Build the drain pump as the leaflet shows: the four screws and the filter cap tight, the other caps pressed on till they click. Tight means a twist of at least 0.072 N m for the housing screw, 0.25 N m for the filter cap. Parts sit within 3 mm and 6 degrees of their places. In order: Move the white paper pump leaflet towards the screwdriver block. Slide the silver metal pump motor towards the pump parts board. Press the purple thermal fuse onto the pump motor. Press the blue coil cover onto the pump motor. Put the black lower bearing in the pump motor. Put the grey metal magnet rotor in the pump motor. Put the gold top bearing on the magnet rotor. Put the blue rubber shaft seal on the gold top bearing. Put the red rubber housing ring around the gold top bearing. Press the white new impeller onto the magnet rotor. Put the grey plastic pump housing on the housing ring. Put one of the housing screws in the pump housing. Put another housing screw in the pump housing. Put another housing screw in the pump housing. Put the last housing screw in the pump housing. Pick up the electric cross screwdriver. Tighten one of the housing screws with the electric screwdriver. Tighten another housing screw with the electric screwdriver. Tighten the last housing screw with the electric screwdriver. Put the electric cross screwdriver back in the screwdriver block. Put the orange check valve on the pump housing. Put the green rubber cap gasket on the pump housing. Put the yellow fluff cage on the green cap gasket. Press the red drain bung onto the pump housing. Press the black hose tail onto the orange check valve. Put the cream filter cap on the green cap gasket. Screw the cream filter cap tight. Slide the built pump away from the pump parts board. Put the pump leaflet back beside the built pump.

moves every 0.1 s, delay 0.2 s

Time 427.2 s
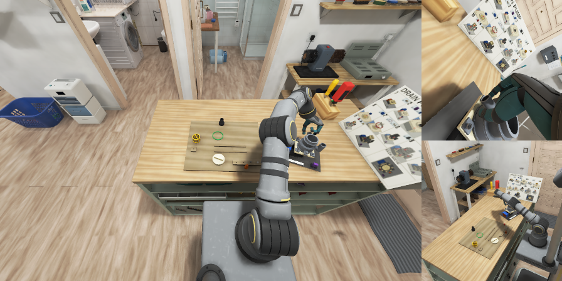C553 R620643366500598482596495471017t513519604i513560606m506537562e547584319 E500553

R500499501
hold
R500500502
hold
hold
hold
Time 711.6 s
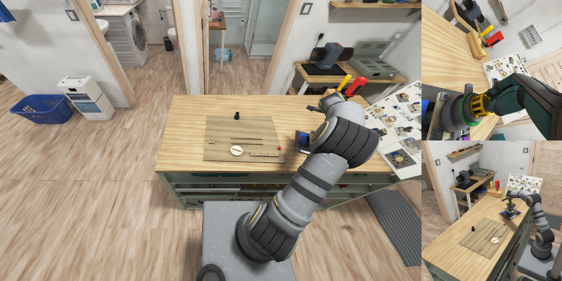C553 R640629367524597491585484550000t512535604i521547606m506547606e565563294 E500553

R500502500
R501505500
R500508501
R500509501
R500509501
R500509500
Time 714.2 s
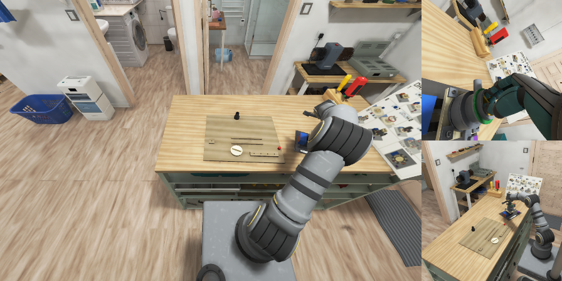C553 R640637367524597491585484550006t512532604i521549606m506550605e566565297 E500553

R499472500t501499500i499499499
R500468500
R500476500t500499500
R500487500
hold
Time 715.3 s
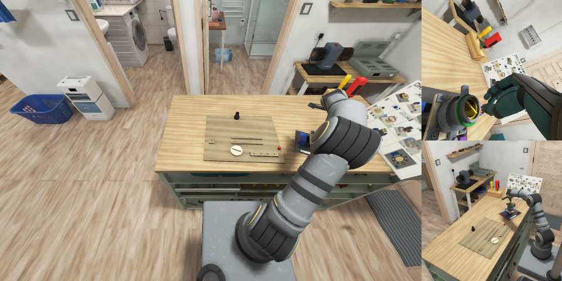C553 R640625366524597491585484550007t512529604i520549605m506549605e564562293 E500553

R444522491504512508500
R442522490504513509500
R442522491505514509500e485492494
R445523492505515510500
R452524494505514510500
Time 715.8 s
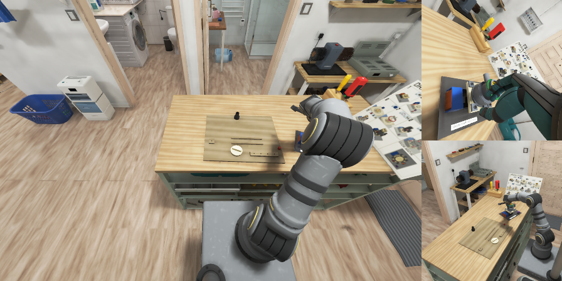C553 R618634363513599494593490534023t512522604i520557605m505557605e556557291 E500553

R459526496505512509500
R466527496503508506500
R470529497
R479529498
R487526499
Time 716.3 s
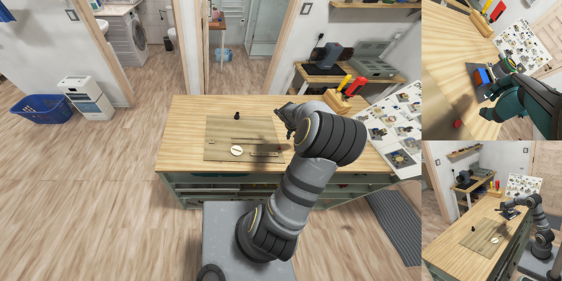C553 R596645360499600501599501515023t512522604i520557605m505557605e551556291 E500553

R494517499
R498508499500500500500
hold
hold
hold
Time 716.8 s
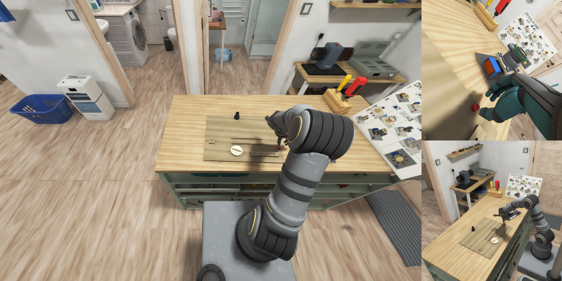C553 R590655360498600500599502514023t512522604i520557605m505557605e550558295 E500553

hold
hold
R501499501
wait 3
R500508501
R500517501
R500521501
R500520500
R500517500
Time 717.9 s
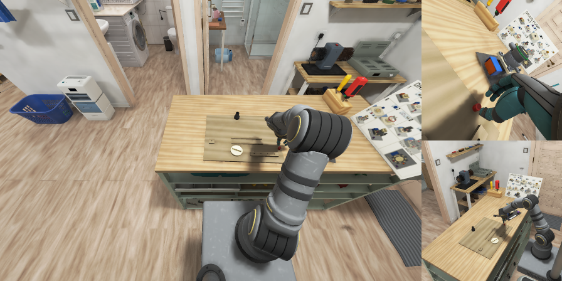C553 R590657360498600501599502514023t512522604i520557605m505557605e551559296 E500553

R500514500
R500509500
hold
hold
hold
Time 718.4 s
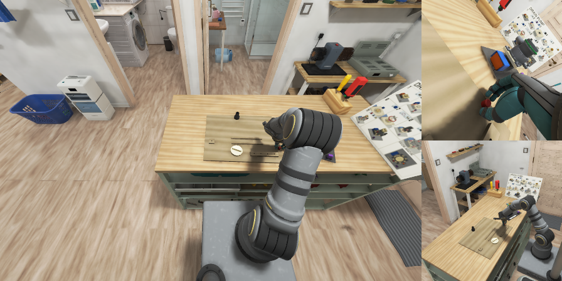C553 R590664360498600501599502514023t512522604i520557605m505557605e551562300 E500553

R501499500t500503500i500498500m500497500
R502499500t500506500i500496500m500495500
Rm500495500
R501499500t500505500i500496500m500495500
R500498500t500504500i500496500m500495500
R500495499t500504500i500496500m500494500
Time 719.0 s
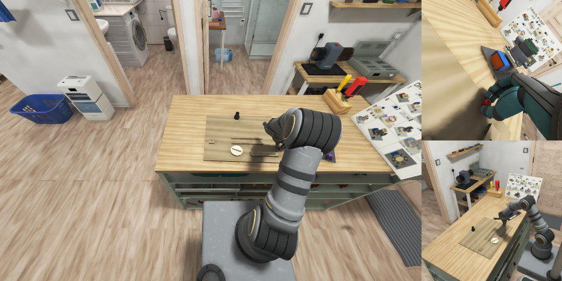C553 R591664360498600501599502514015t512526605i520554605m505553605e551562300 E500553

R501491499t500499500i500496500m500500499
R501487500t500503499i500499500m500498499
R500483501t501508497i500499499m500496498
R499481501
R499480500t501506499
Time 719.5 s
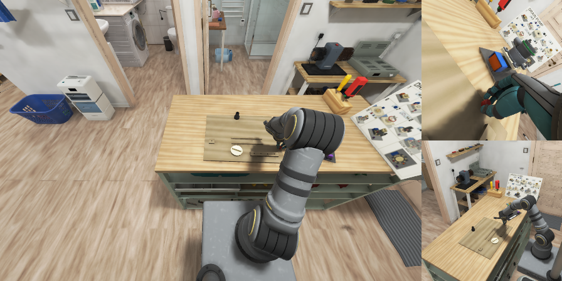C553 R591662360498600501599502514010t512527605i520549605m505550606e551561299 E500553

R500483499t500505499
R501489499
R501495500
hold
Rt500506498
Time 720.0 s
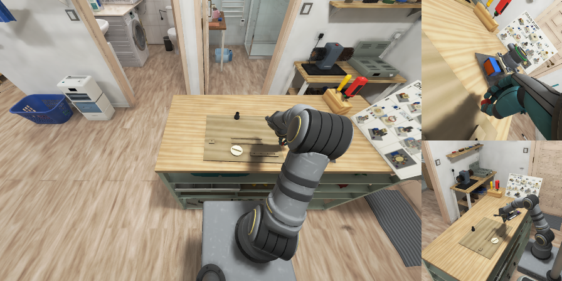C553 R590654360498600501599502514009t513529605i520550605m505550606e550558295 E500553

Ri499498499
R501499500
R507491500
R516483499500501500500
R527477497500505500500
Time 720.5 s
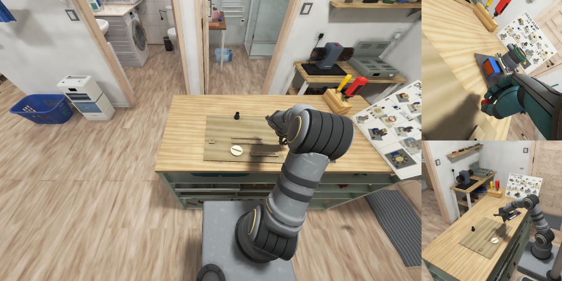C553 R591654360498600501599502514009t513529604i520550605m505550606e550557295 E500553

R536476496500510500500t500507498
R543477495500516500500
R547480495500519500500e517508505
R550481494500521500500i500497499m500495498e520511508
R553482494500521500500
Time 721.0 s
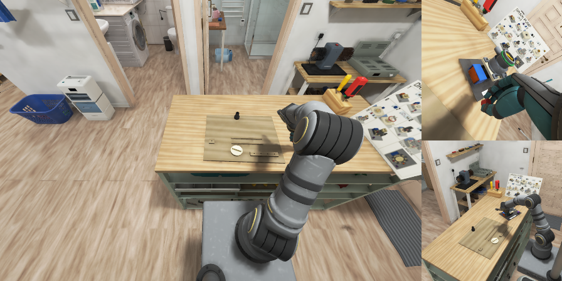C553 R603645358498600501600502504009t513529604i520550605m505550606e553557293 E500553

R549486494500521500500
R543491494500520500500
R539498495500515499500
R538504496500510499500
R529512498
